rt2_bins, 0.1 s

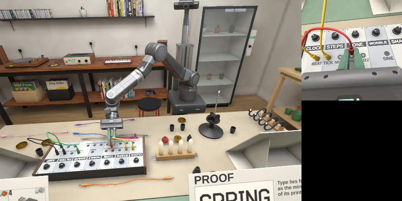R 587 -536 103, 78 1 -63, 1 -100 0, 10. Base. Camera 1175 -364 668, -87 4 -49, 6 100 -2

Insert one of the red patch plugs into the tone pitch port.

0 128 129 126 128 128 128 255 128 128 128
